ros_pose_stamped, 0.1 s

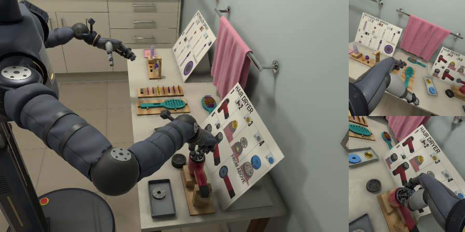R 566 -237 157, 0 0 -100, 89 46 0, 21, tips 15 29 125, 24 64 125, 6 65 125, -10 40 66, -21 39 60. L 399 302 252, 34 -74 -58, -91 -42 0, 96, tips 15 12 123, 21 -106 124, 4 -106 125, -13 -107 122, -28 -104 102. Base. Camera 229 -886 909, 27 73 -63, 95 -30 6
right_pose: {position: {x: 0.5658, y: -0.2372, z: 0.1575}, orientation: {x: 0.519, y: 0.855, z: 0.000, w: 0.001}}
right_gripper: {position: 0.0208}
right_thumb: {thumb_x: 0.0152, thumb_y: 0.0287, thumb_z: 0.1247}
right_index: {index_x: 0.0235, index_y: 0.0644, index_z: 0.1253}
right_middle: {middle_x: 0.0064, middle_y: 0.0645, middle_z: 0.1251}
right_ring: {ring_x: -0.0095, ring_y: 0.0402, ring_z: 0.0660}
right_little: {little_x: -0.0211, little_y: 0.0393, little_z: 0.0596}
left_pose: {position: {x: 0.3995, y: 0.3021, z: 0.2522}, orientation: {x: 0.748, y: -0.478, z: 0.387, w: 0.248}}
left_gripper: {position: 0.0960}
left_thumb: {thumb_x: 0.0151, thumb_y: 0.0120, thumb_z: 0.1231}
left_index: {index_x: 0.0211, index_y: -0.1057, index_z: 0.1242}
left_middle: {middle_x: 0.0040, middle_y: -0.1062, middle_z: 0.1253}
left_ring: {ring_x: -0.0125, ring_y: -0.1069, ring_z: 0.1215}
left_little: {little_x: -0.0281, little_y: -0.1044, little_z: 0.1022}
base: {forward: 0.0000, left: 0.0000, turn_left: 0.000}

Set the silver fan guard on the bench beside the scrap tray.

right_pose: {position: {x: 0.5654, y: -0.2369, z: 0.1566}, orientation: {x: 0.519, y: 0.855, z: 0.001, w: 0.001}}
right_gripper: {position: 0.0190}
right_thumb: {thumb_x: 0.0152, thumb_y: 0.0300, thumb_z: 0.1247}
right_index: {index_x: 0.0235, index_y: 0.0632, index_z: 0.1249}
right_middle: {middle_x: 0.0065, middle_y: 0.0641, middle_z: 0.1252}
right_ring: {ring_x: -0.0105, ring_y: 0.0402, ring_z: 0.0660}
right_little: {little_x: -0.0211, little_y: 0.0383, little_z: 0.0595}
left_pose: {position: {x: 0.3991, y: 0.3018, z: 0.2525}, orientation: {x: 0.748, y: -0.478, z: 0.387, w: 0.248}}
base: {forward: -0.0001, left: 0.0000, turn_left: 0.000}
